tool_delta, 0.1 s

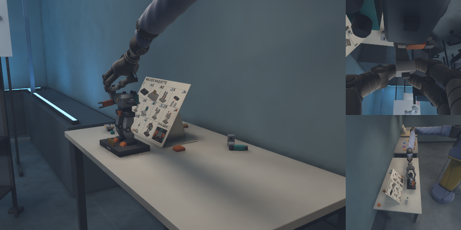R -255 179 1410, -49 67 56, -77 -3 -64, 20, tips 0 -22 176, 15 23 178, -15 19 178. Base. Camera 437, 0 21 98, 100 0 0

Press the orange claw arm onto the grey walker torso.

R512496490495494510485t500521491i500477490m500483493 B500500500
